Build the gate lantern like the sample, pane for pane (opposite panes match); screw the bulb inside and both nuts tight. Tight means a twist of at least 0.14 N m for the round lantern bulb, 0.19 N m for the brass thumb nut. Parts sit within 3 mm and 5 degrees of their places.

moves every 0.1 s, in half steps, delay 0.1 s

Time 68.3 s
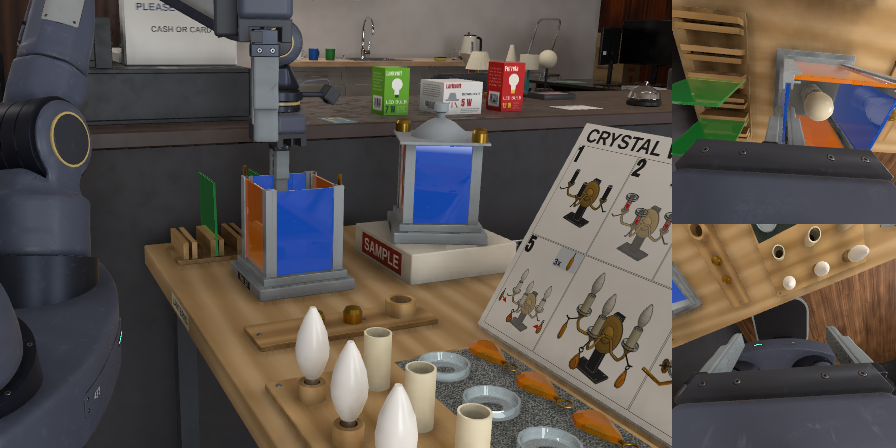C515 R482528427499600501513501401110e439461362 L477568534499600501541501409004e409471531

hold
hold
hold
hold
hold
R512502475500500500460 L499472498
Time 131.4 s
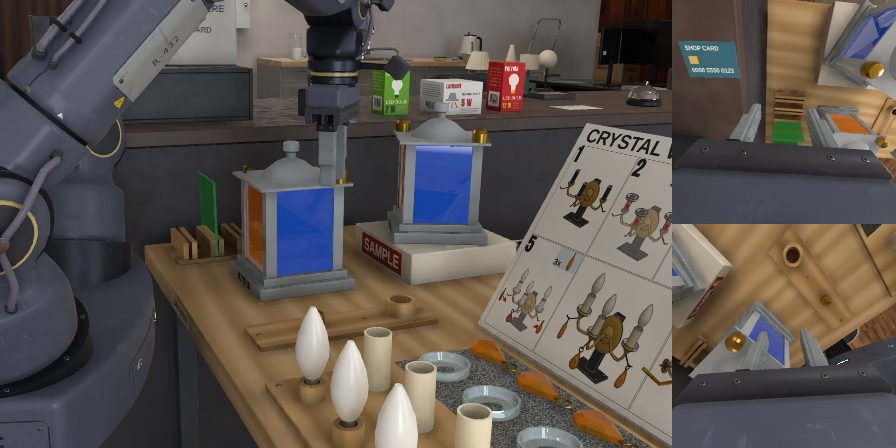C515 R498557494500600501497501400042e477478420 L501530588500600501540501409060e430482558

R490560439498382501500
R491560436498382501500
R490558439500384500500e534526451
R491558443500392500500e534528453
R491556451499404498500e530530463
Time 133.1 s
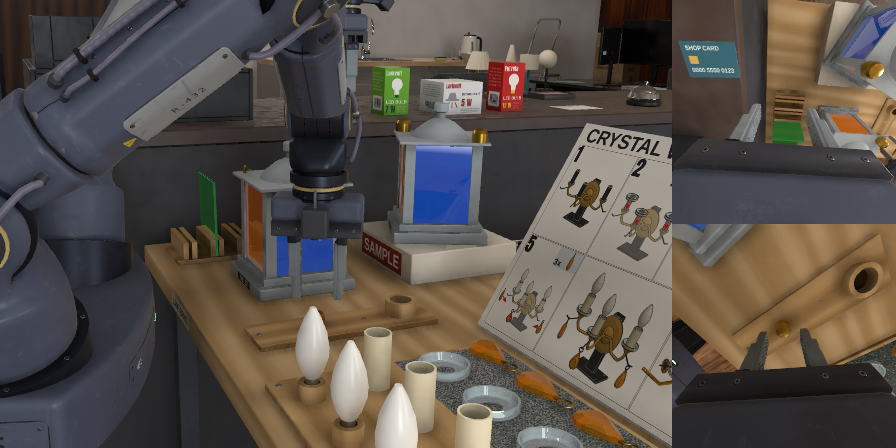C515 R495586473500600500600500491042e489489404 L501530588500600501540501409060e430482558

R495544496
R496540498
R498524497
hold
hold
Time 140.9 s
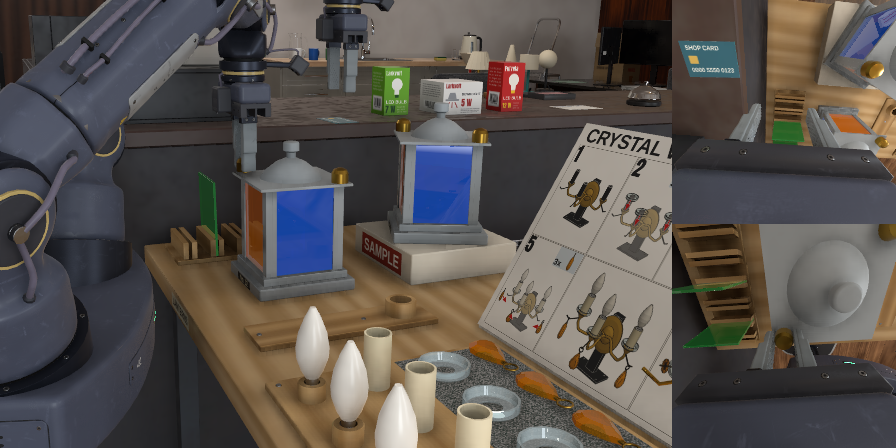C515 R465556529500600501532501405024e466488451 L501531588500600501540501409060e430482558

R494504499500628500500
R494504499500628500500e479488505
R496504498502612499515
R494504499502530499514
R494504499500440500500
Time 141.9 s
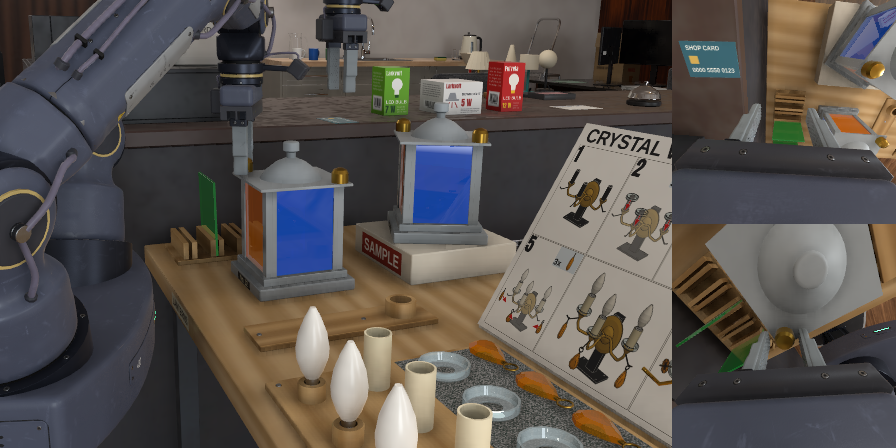C515 R465557529500600501520501402038e466489451 L501530588500600501540501409060e430482558

R498498497500374500500e523522502
R498498497500374500500
R498498497500374500500
R499498498499372498500
R498498497499372498500e518524505
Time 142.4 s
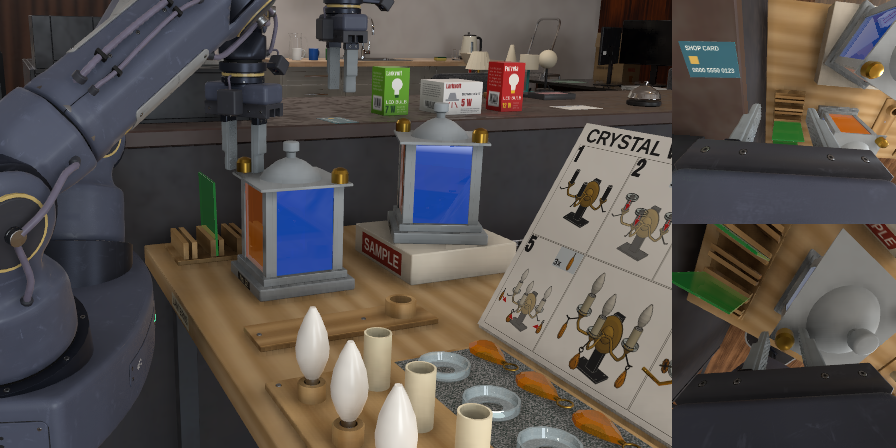C515 R465557529499600500593501464038e470492451 L501530588500600501540501409060e430482558

R499498498500372500500
R498498497500374500500
R499500498500374500500
R496498498499372498500e513522505
R499498498499374498500
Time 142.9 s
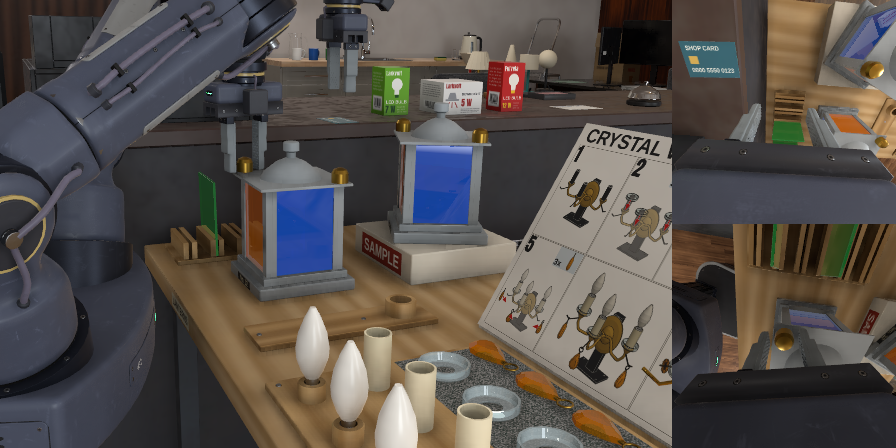C515 R465557530500600499564501576038e475498451 L501530588500600501540501409060e430482558

R499498498500374500500
R498500497500372500500e511520502
R498500497502374499500
R498498497502372499500
R499496498500372500480e507520507
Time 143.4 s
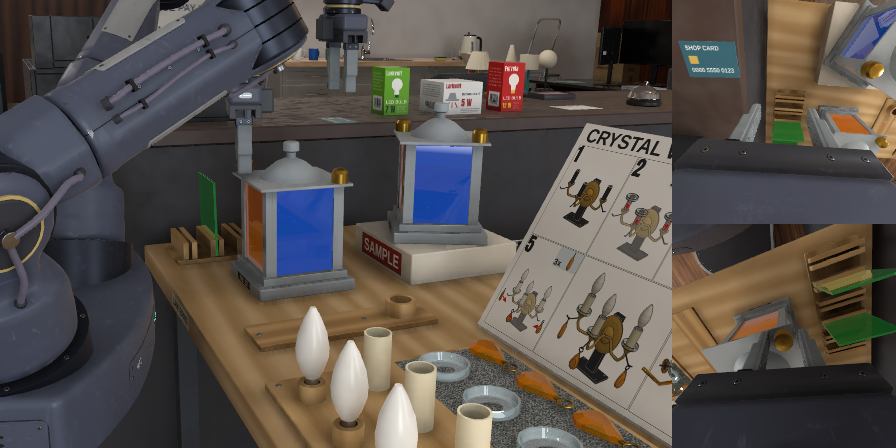C515 R465557530501600500470501595038e477502452 L501531588500600501540501409060e430482558

R499498498499376498500
R499500498500382500500
R498498497500424500500
R498498497500468500500
hold
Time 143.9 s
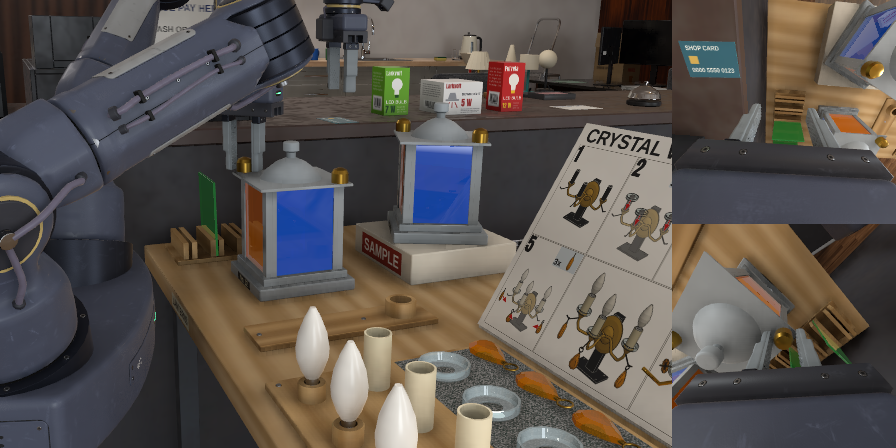C515 R465556529501600500404501527025e479505452 L501530588500600501540501409060e430482558

hold
hold
hold
R497498499500548500500e498502501
R497498499500598500500
R497498499502624499500
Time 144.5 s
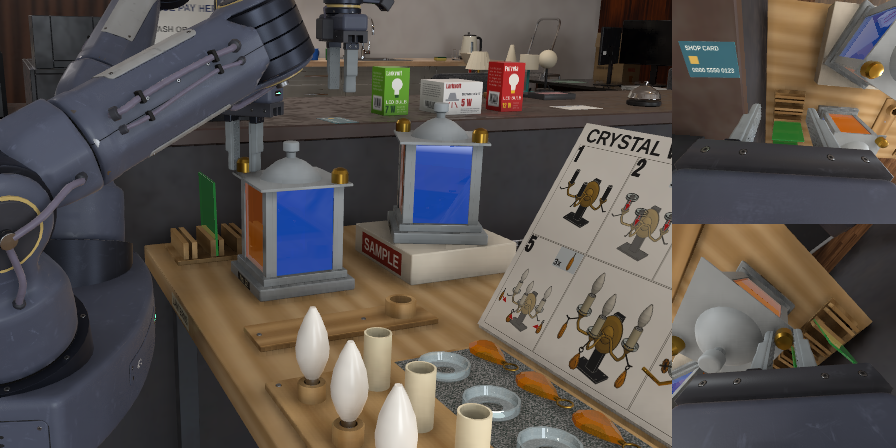C515 R465556529501600500411501545024e479505452 L501530588500600501540501409060e430482558

R496498498502630499500e492486498
R496498498500626500500
R496500498501630502500
R496500498503630501500
R496498498500626500500e490486499
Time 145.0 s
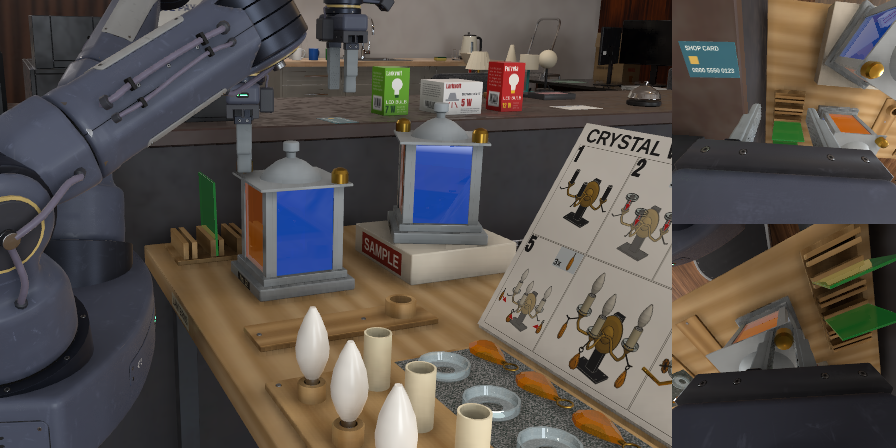C515 R465557530501600500502500600024e476501452 L501530588500600501540501409060e430482558

R496498498500626500500
R496498498500626500500
R496500498501628502500e486484500
R496500498501630502500
R496500498500626500500
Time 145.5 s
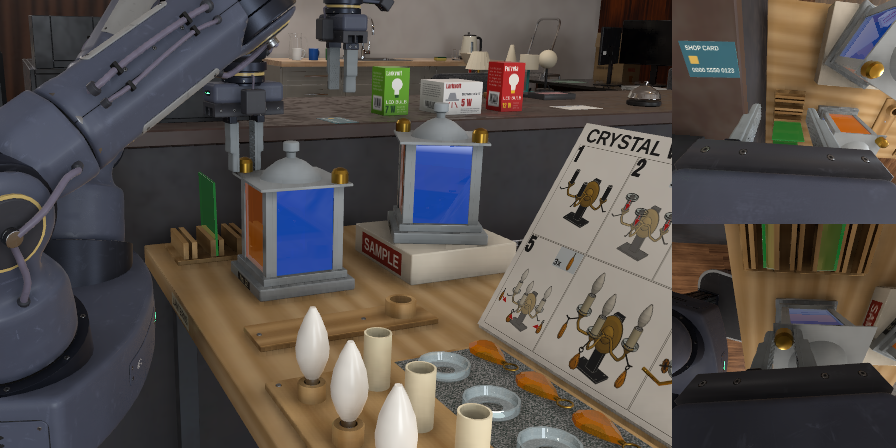C515 R466557529500600499590500543024e473496451 L501531588500600501540501409060e430482558

R496498498500628500500e485484503
R496498498500630500500
R496498498502628499500
R496498498503626501500
R496498498501628502500e482486502
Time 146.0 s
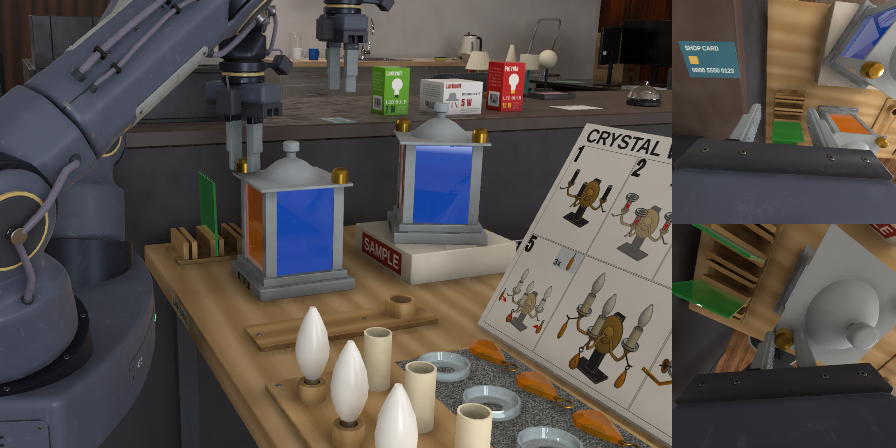C515 R465557529500600500578500437024e469491451 L501531588500600501540501409060e430482558

R496498498501628502500
R496500498501626502500
R496500498500626500500e479488505
R496500498500628500500
R496500498502628499500
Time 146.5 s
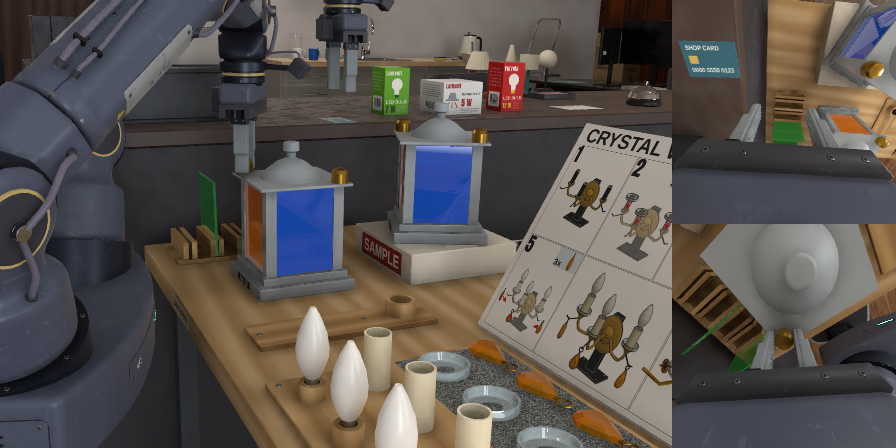C515 R465557529500600501477501403024e464487451 L501530588500600501540501409060e430482558

R496500498502612499514
R497500499500528500500
R497500499500436500500e517514500
R497500499500384500500
R499500498500374500500
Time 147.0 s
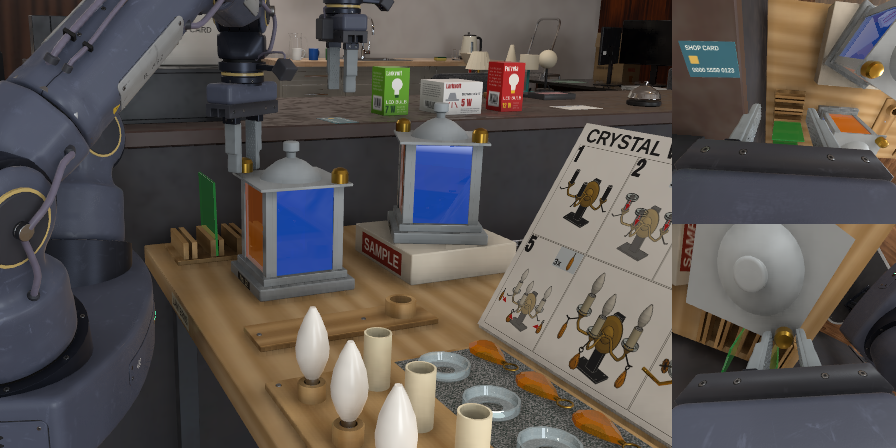C515 R464557529500600501453501412038e461485452 L501531588500600501540501409060e430482558

R498498497500370500500
R499498496500370500500e528520498
R499498496500374500500
R501498497500374500500
R499498498500372500500
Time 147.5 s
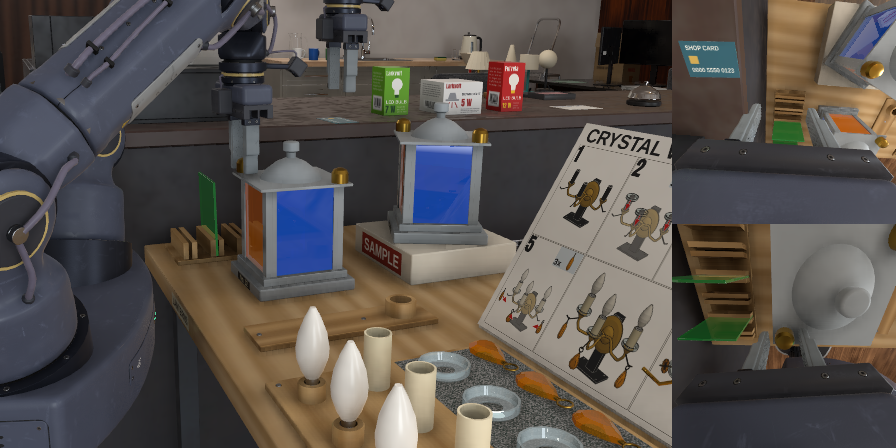C515 R465557529499600501559501420038e467490451 L501530588500600501540501409060e430482558

R497498499499372498500e519524504
R496500498499374498500
R498500497500372500500
R499498498500372500500
R499498498500372500500e517524503
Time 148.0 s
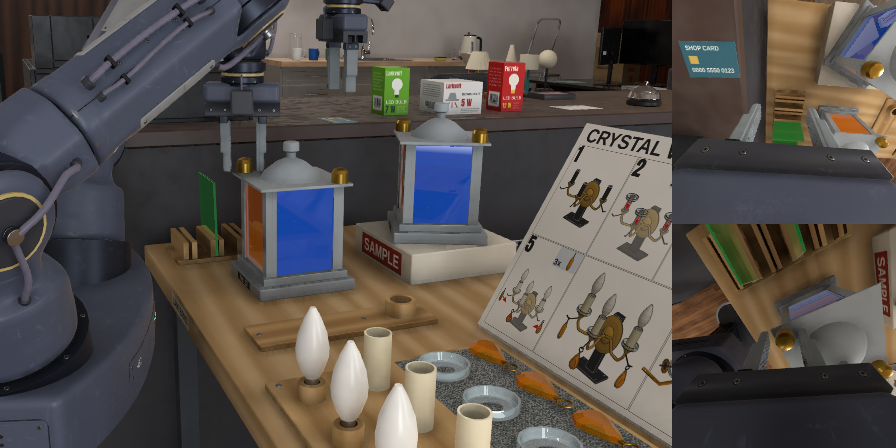C515 R465557529499600500598501519038e472494451 L501531588500600501540501409060e430482558

R498498497499372498500
R498498497500374500500
R498500497500374500500e512522504
R501500497502374499500
R499500498501374497500
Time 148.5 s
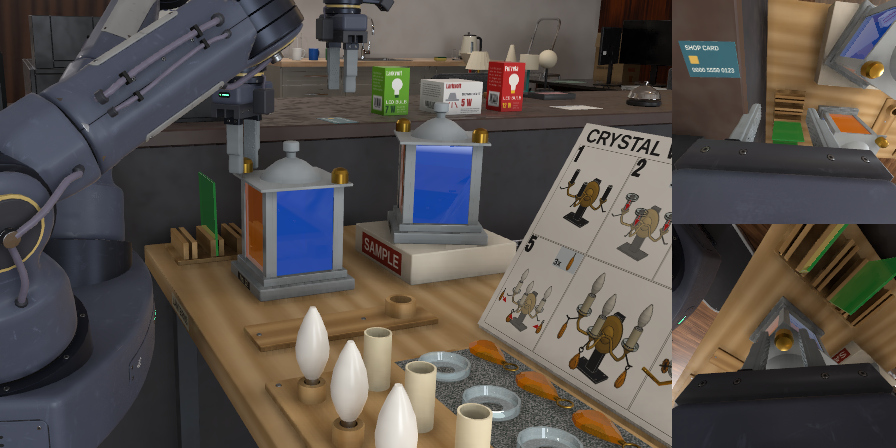C515 R465557530500600500514500599038e476500451 L501531588500600501540501409060e430482558

R496498498499374498500e508520504
R496498498500372500500
R501498497500372500480
R501498497500372500500e508520504
R499498498500380500500
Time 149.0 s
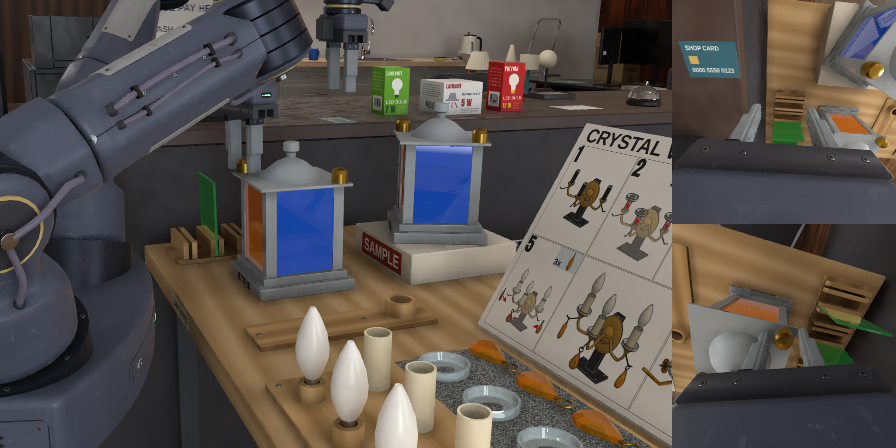C515 R465557530501600500424501565038e478503452 L501530588500600501540501409060e430482558

R499500498500422500500
R497500499502470499500
hold
R497500499500500500500
hold
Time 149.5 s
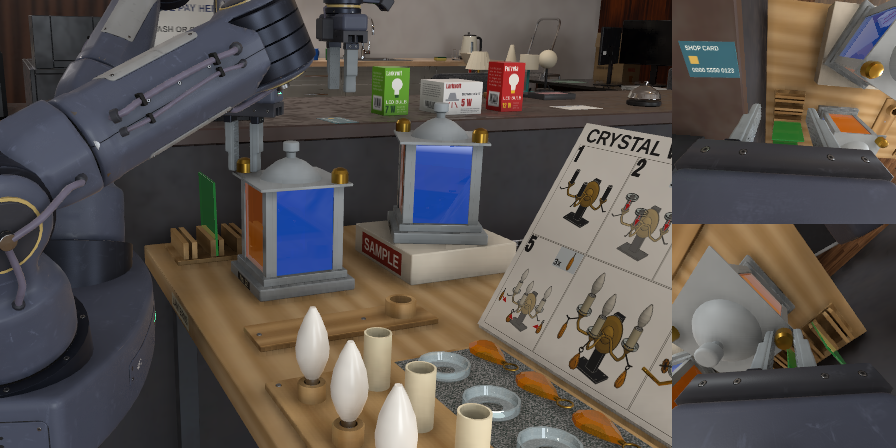C515 R465557529501600501403501525024e479506452 L501530588500600501540501409060e430482558

hold
R497500499502550499500
R497500499502600499500e496492501
R497500499500626500500
R497500499501626502500
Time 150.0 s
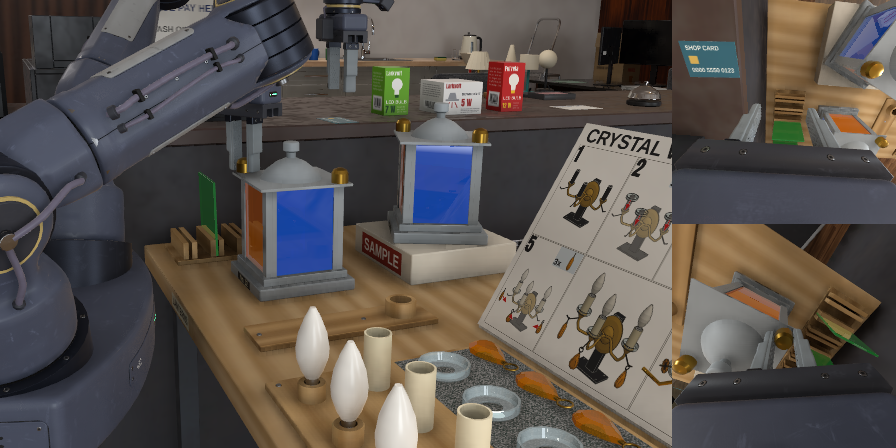C515 R465557530501600500423501564024e478505452 L501530588500600501540501409060e430482558

R497500499502628499500e492486498
R497500499502630499500
R497500499500630500500
R497500499501626502500
R497500499503626501500e492486498
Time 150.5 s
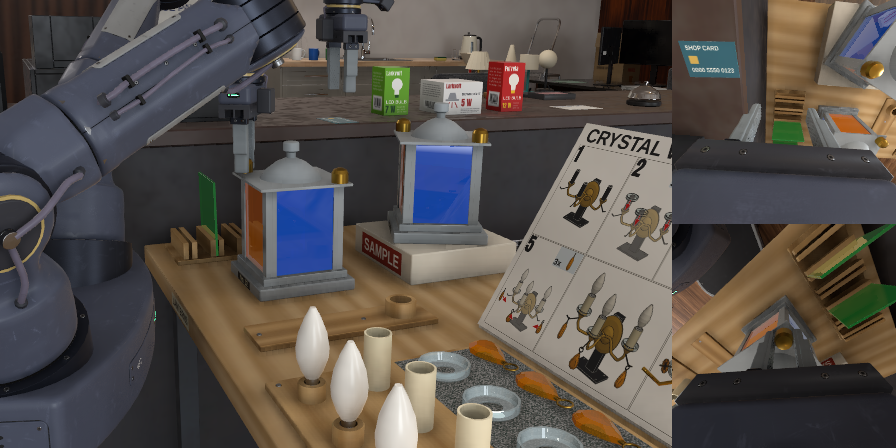C515 R465557530501600499524501597024e476500452 L501531588500600501540501409060e430482558

R497500499502628499500
R497500499500628500500
R496500498500626500500
R496500498502628499500e487484499
R496500498502626499500
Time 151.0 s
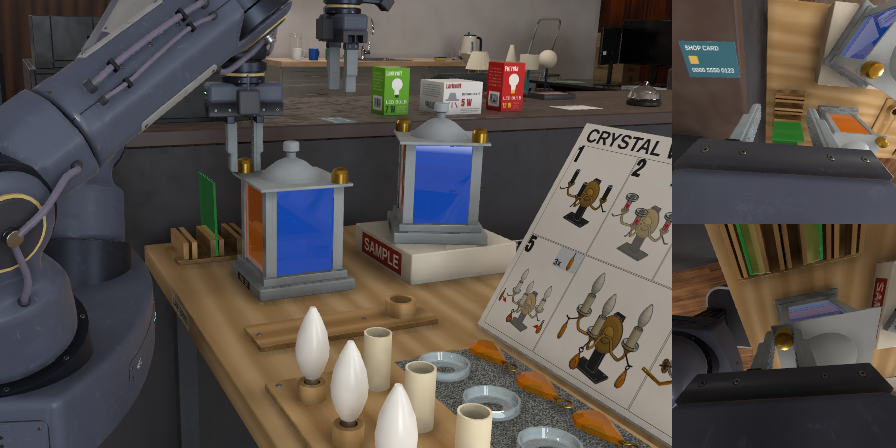C515 R466557529500600499598500521024e472495451 L501531588500600501540501409060e430482558

R496500498501626502500
R496500498501628502500
R496500498501626502500e482486502
R497500499500628500500
R496500498500628500500
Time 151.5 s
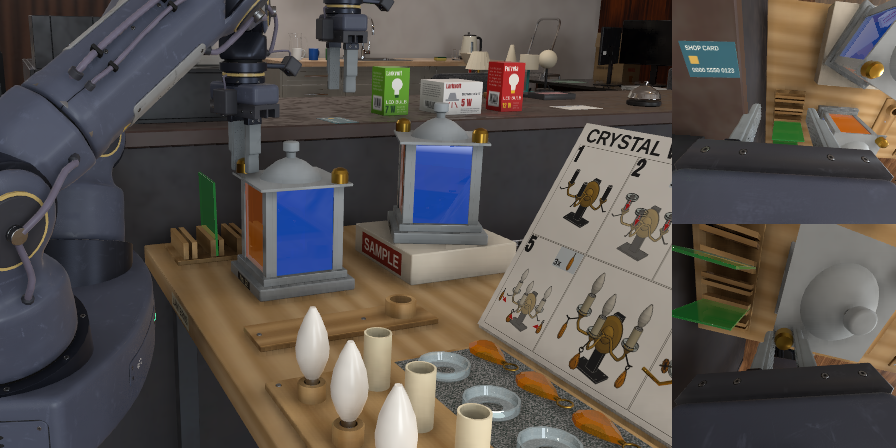C515 R465557529499600500562501421024e468491451 L501531588500600501540501409060e430482558

R496500498502630499500e479484502
R496500498502628499500
R496500498503628501500
R496500498503628501500
R496500498501612502515e482490505
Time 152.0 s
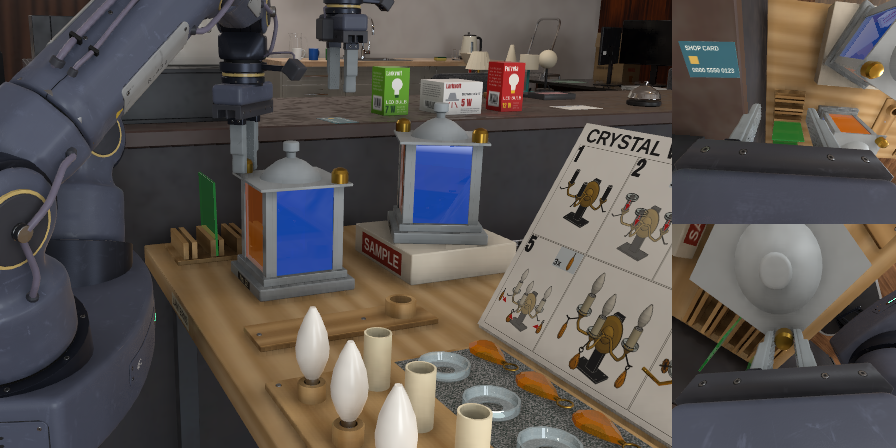C515 R465557529500600501456501410024e462486451 L501531588500600501540501409060e430482558

R497500499500528500514
R497500499500436500500
R497500499500384500500
R497500499500372500500e529520497
R498498497500374500500
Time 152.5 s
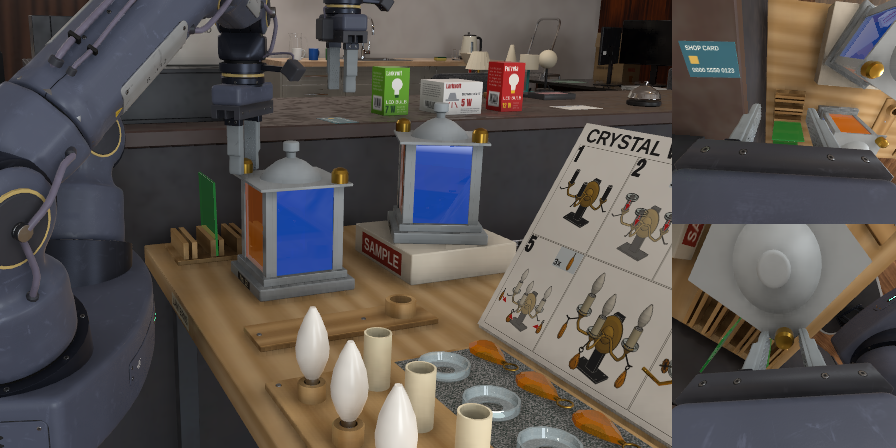C515 R465557529500600501474501403038e462486452 L501531588500600501540501409060e430482558

R499498496500370500500
R499498498500374500500
R499500498500372500500e523524502
R499498498500374500500
R499500496500374500500
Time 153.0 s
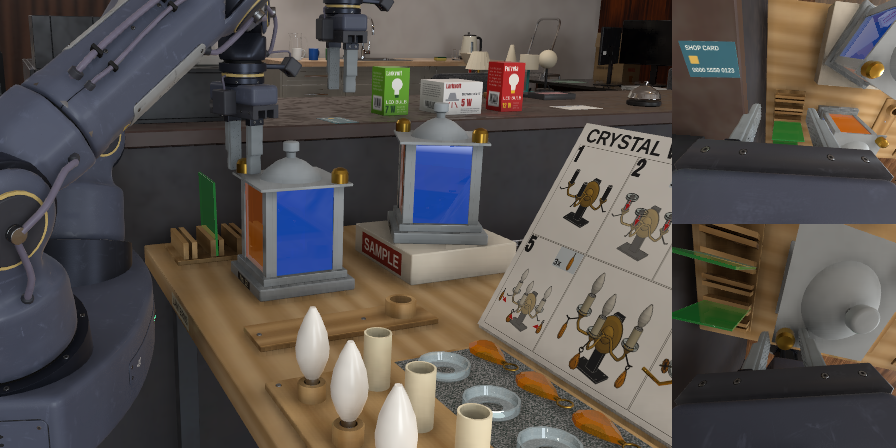C515 R465557529499600500577501436038e468491451 L501531588500600501540501409060e430482558

R498498497500374500500e518522502
R498500497501372497500
R499498498502372499500
R498498497500376500500e515522504
R499498498499374498500
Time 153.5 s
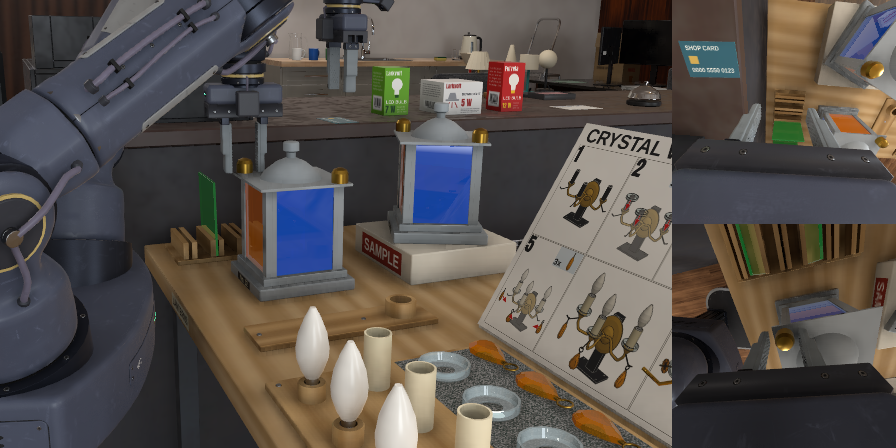C515 R465557529500600500586501551038e474497451 L501530588500600501540501409060e430482558

R499498498499374498500
R499498498500372500500e513522505
R499498498500372500500
R498500497500372500500
R496500498500374500500e508520504
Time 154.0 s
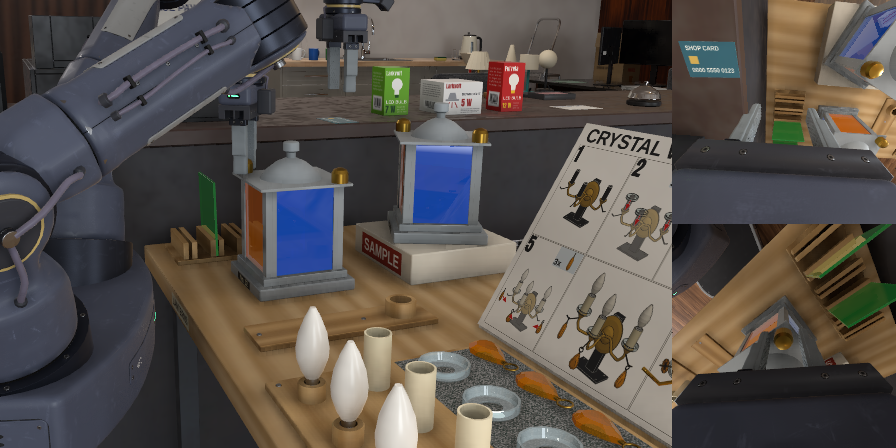C515 R465557530501600499492501600038e477501452 L501530588500600501540501409060e430482558

R499498498500372500500
R499498498502370499480e509522506
R499498498502374499500
R498500497500384500500
R498500497500422500500
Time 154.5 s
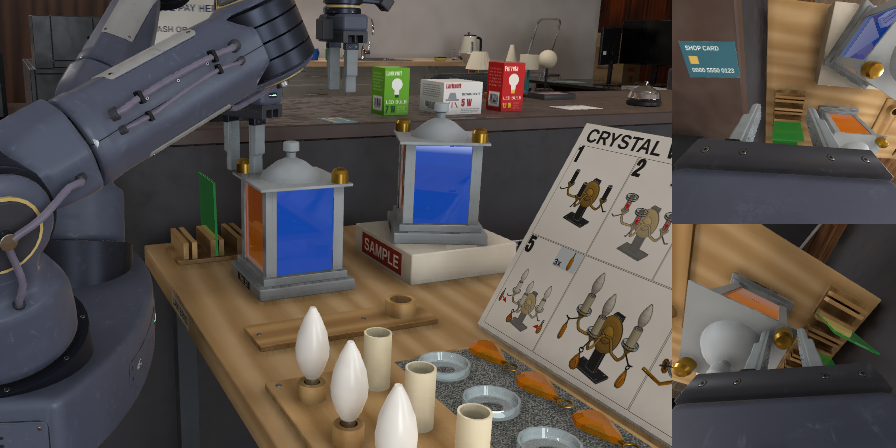C515 R465557530501600500412501547027e479505452 L501531588500600501540501409060e430482558

R496500498500468500500
hold
hold
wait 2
R496500498500550500500e498500504
R496500498500600500500
